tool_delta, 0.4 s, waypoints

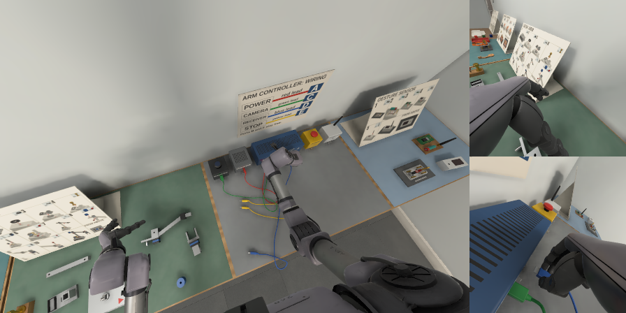R 299 804 350, 2 100 8, 94 -4 35, 12, tips 14 32 124, 21 58 125, 5 58 125, -12 42 56, -28 39 51. L -416 663 23, 11 79 60, 99 -15 2, 96, tips 15 12 123, 26 -105 124, 5 -106 125, -16 -106 122, -40 -102 103. Base. Head -18 65. Camera 1656, 0 91 42, 100 0 0

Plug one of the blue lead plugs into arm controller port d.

R506500501500500500489t503524491i499488495m500491495r500499500l500500500 L500500500t500500500 B500500500
